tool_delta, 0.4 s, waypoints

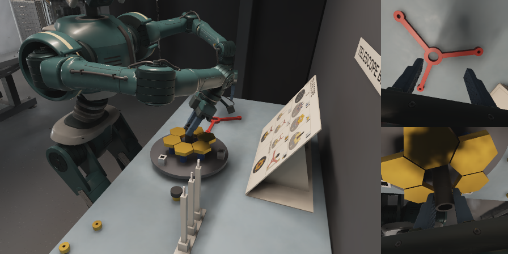R -1 460 784, -49 86 -10, 19 -1 -98, 28. L 145 471 1086, 0 100 0, 99 0 -16, 69. Base. Camera 1382, 1 50 87, 100 -1 0

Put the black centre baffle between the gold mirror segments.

R501499504499500500514 L500500500 B500500500
